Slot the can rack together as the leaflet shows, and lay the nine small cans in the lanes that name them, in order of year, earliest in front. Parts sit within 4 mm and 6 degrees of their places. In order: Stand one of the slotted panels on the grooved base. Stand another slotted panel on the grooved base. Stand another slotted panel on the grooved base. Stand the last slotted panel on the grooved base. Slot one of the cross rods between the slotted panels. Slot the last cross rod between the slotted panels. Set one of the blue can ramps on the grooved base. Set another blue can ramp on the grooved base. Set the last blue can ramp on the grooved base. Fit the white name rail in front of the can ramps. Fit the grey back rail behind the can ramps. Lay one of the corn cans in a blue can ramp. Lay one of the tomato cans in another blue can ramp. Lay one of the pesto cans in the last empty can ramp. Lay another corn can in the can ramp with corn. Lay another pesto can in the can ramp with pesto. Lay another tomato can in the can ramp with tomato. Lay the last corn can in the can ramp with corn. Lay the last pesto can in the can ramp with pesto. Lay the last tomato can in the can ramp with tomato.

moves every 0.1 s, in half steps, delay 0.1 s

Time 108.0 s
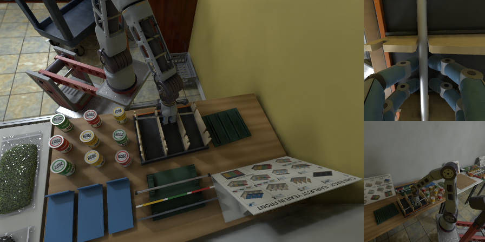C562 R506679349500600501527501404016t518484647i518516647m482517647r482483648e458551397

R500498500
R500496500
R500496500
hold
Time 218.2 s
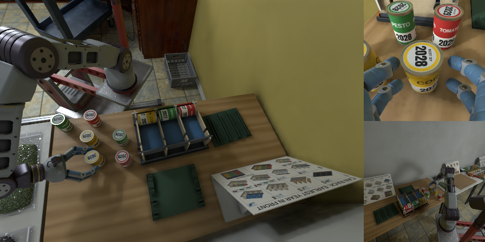C562 R430676293573556539547500412066t518459647i518541646m482541647r482460646e410585340

hold
hold
Rt500502500i500499500m500499500r500502500
Rt500505500i500495500m500495500r500505500
Rt500508500i500492500m500492500r500508500
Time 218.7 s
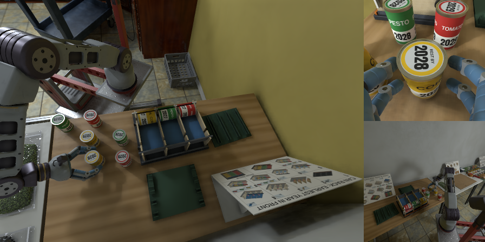C562 R432678294573556539547500412063t518460647i518540646m482540647r482461646e411585340

Rt500510500i500489500m500489500r500510500
Rt500505500i500495500m500495500r500505500
Rt500505500i500495500m500495500r500499500
Rt500509497i500488497m500487497r500512497
Rt500520494i500473492m500473492r500528492
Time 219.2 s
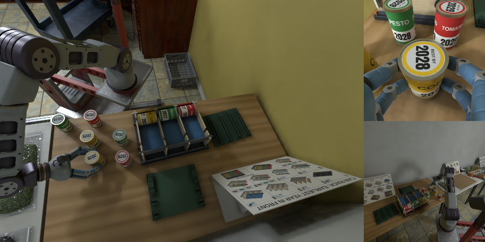C562 R432678294573556539547500412048t518468647i518532647m482532647r482467646e411585340

Rt500526491i500464486m500464486r500536487
Rt500523492i500467488m500467487r500532489
Rt500521493i500470489m500470489r500529490
Rt500519494i500473491m500473491r500526492
Rt500518495i500475492m500474492r500525493
